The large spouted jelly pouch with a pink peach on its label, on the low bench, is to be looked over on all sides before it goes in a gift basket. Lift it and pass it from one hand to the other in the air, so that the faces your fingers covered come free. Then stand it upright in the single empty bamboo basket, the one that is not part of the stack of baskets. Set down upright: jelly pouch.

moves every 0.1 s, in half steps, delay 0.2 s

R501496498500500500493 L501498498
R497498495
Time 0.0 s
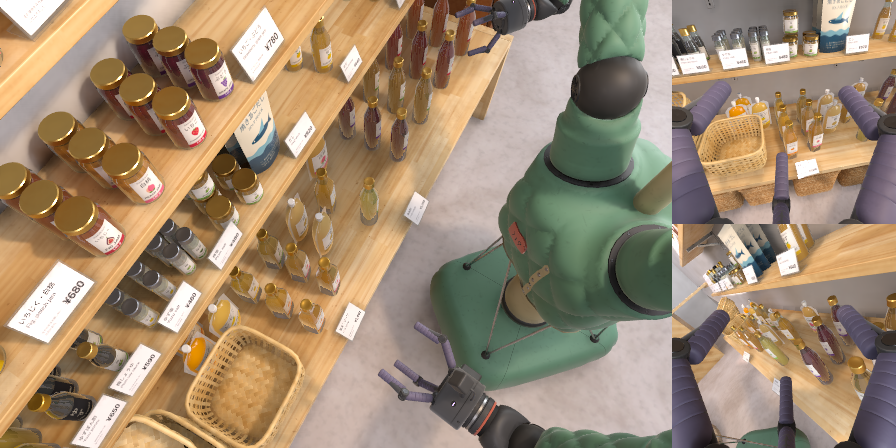C565 R566726479405507468468500595102e612638476 L511709282422507563555460573102e595625243

R489502485501500498473
R473508470504502498500
R454516452507504495460 L503496500
R436524433508506494460
R422530419509506492460
R414536413509508492468
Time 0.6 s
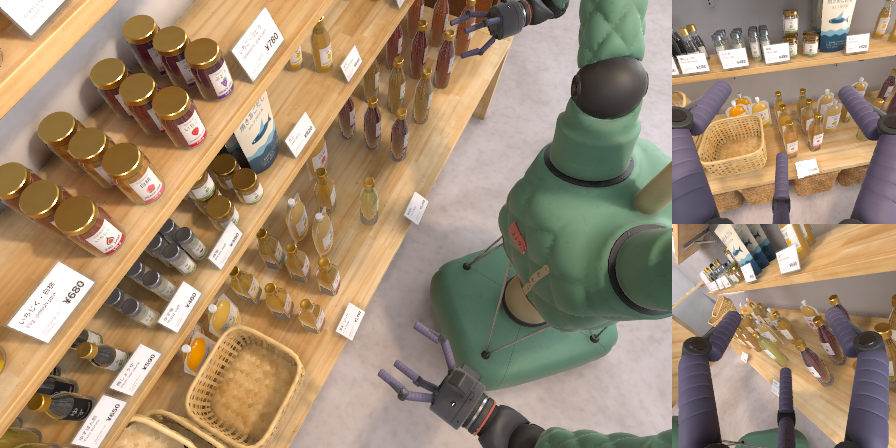C565 R561728474405509470469498595066e608637475 L511709282422507563555460573102e595625244

R411540410512508492476
R410544412512508492500
R410550412512508489500
R410556417512508489500
R410564420512508489500
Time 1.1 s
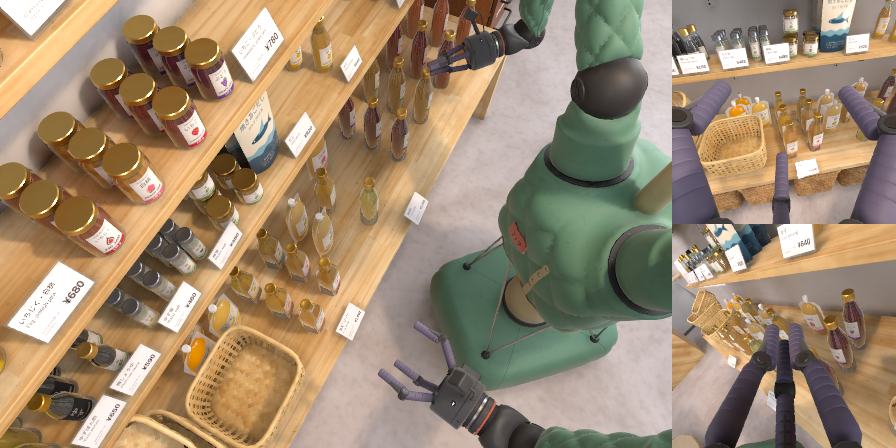C565 R542737456404517476474493596012e595640473 L511709282422507563555460573102e595625244

R412572427513510487500
R414580434513512487503
R418588442513514485500
R420596449513516482500
R421602455514516480500
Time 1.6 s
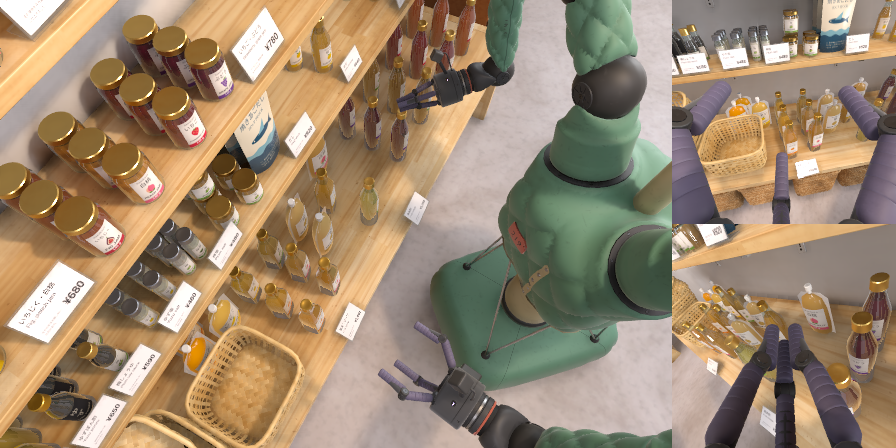C565 R523752441405526484480486597012e575652469 L511709282422507563555460573102e595625244

R421606463514518480503
R422610469514518480496
R424612473513518482500
R425614477513514482500
R424614481511512483500
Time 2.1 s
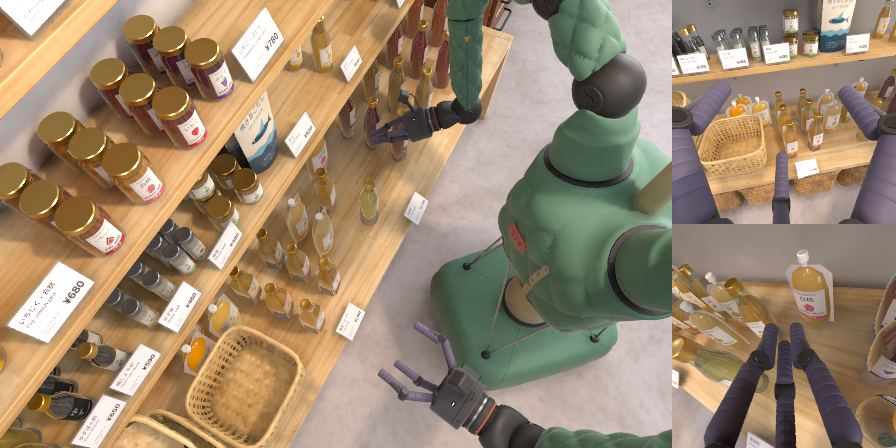C565 R505774432408540498489479597011e555669458 L511709282422507563555460573102e595625244

R422614487511510483500
R421612489511508483500
R424608491510504485500
R427602494509502486500
R439586496507502488500
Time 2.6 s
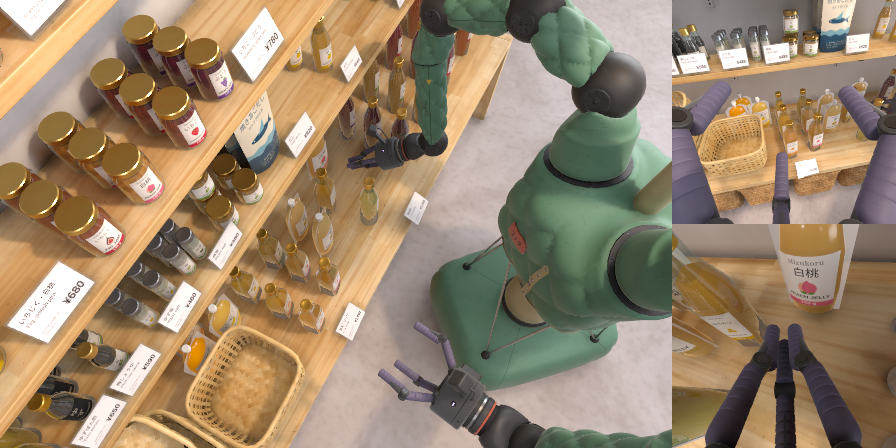C565 R489799428414550508492472596011e541686446 L511709282422507563555460573102e595625244

R451564496506502489500
R469538497
R484518500
hold
hold
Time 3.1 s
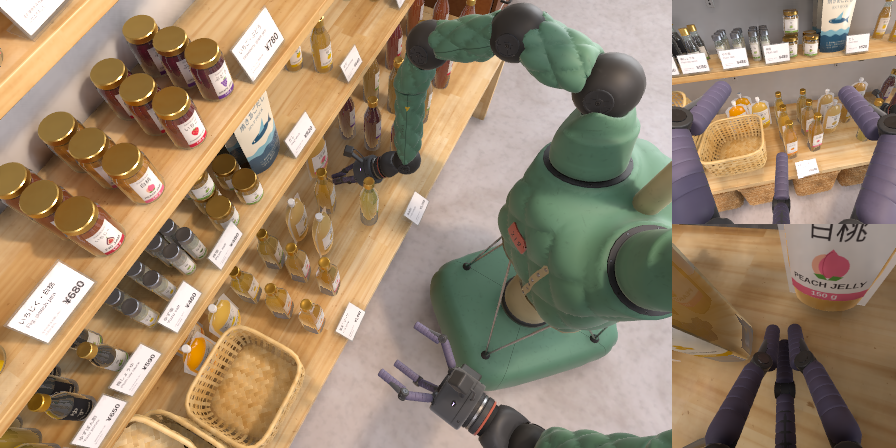C565 R478814427418556510491469595011e537695439 L511709282422507563555460573102e595625244

hold
hold
hold
R502494501
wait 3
R500496500
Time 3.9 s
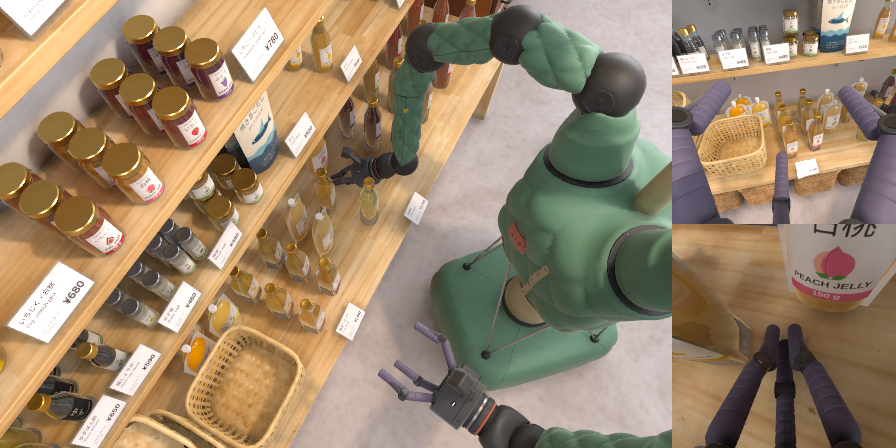C565 R478815428418556511491469595011e537695439 L511709282422507563555460573102e595625244

R493496502
R482496506
R464496512
R450498516
R442496519
R445496519
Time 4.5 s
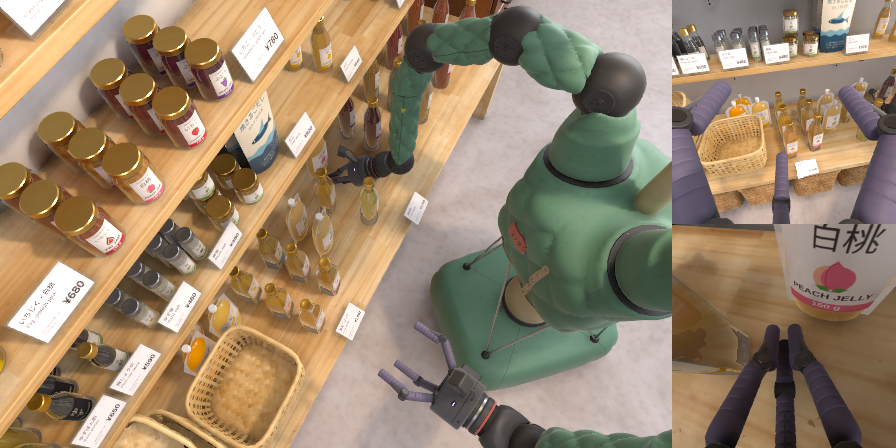C565 R473815429418556511491469595011e536696438 L511709282422507563555460573102e595625244

R451496522
R458496522
R462496523
R468496523
R476496519
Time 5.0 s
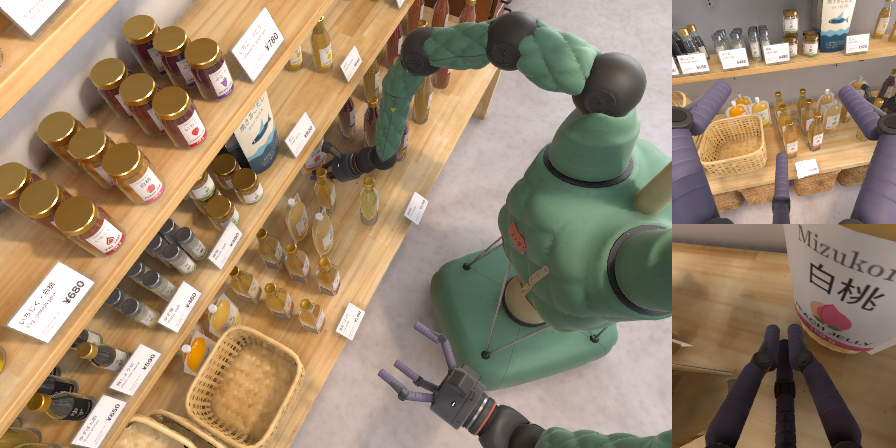C565 R462815434418556511491469595011e535697437 L511709282422507563555460573102e595625244

R483496517
hold
hold
hold
R510488498
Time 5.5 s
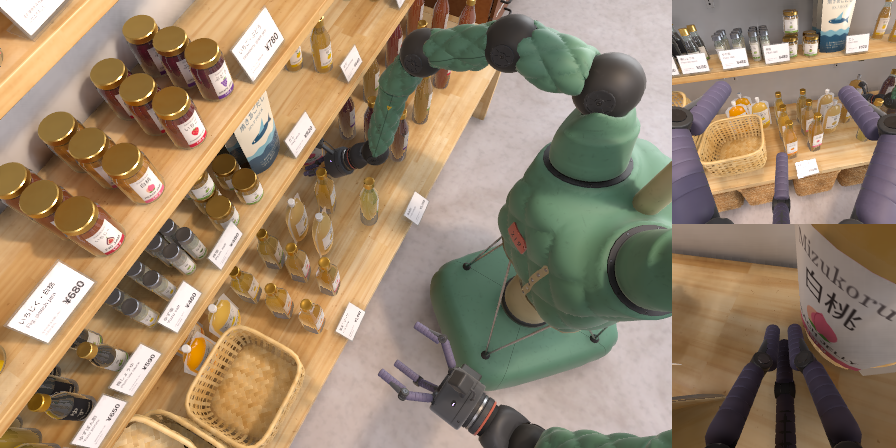C565 R459815437418556511491469595011e535697437 L511709282422507563555460573102e595625244

R522480495
R543462492496502499500
R563446490491502498530
R577424491485506496500e506414536
R581412497480508496540e514396543
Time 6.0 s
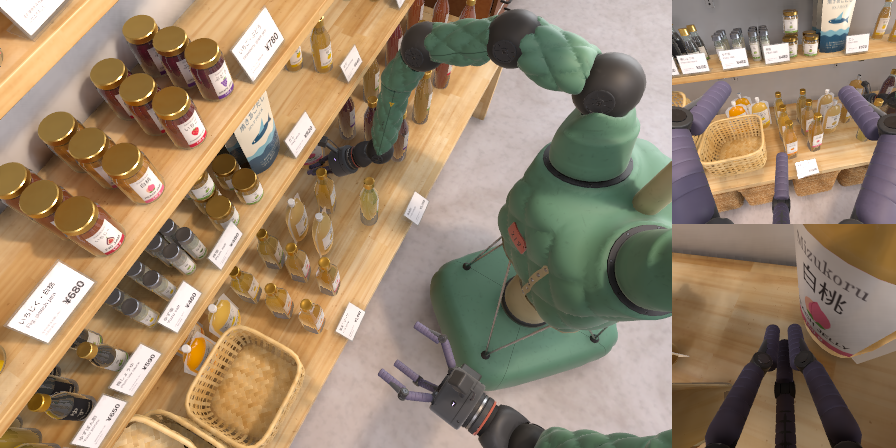C565 R464810436418557510492471595011e535691439 L511709282422507563555460573102e595625244

R569402514472512493540e521388544
R550402531467514493540e534386541
R527410546467514493540
R510426550470512493540
R501448543477508494540
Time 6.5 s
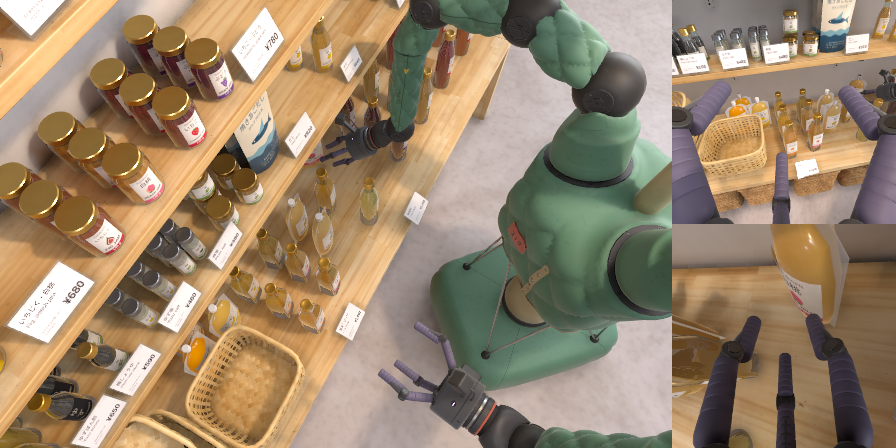C565 R477791439421562506499489599051e540669448 L511709282422507563555460573102e595625243

R498466530485504496540 L501498498
R500482516494502498535
hold
hold
hold
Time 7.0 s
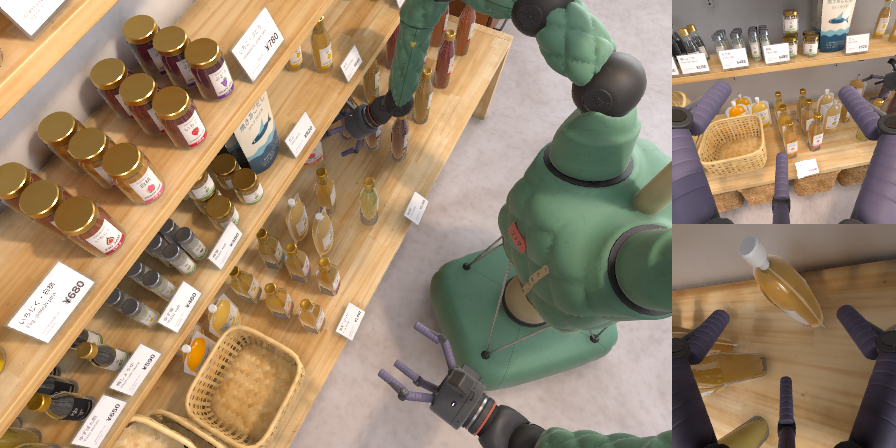C565 R477785445424564502502500600102e544661451 L511709282422507563555460573102e595625243

R493504499
R483516499
R467534499
R450548500
R443560500
R440562500
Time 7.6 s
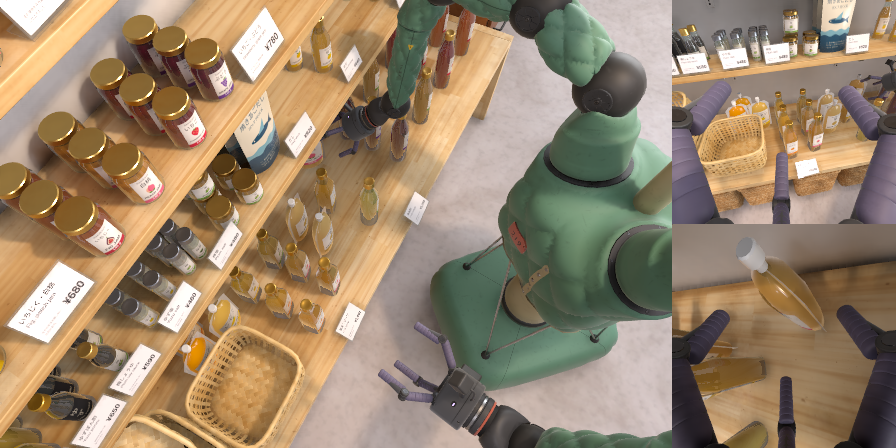C565 R473789445423564502502500600102e541666450 L511709282422507563555460573102e595625243

R448556501
R456544500
R470532501
R480518502
R492508501
